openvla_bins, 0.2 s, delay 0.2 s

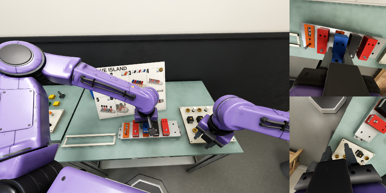R 235 178 451, 0 66 75, -66 -56 50, 39. L 6 142 548, 0 64 77, 100 -4 3, 32. Base. Head 14 49. Camera 606, 0 -66 -75

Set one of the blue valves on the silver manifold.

128 128 128 128 128 128 105 128 130 131 128 128 128 64 128 128 128 128 128
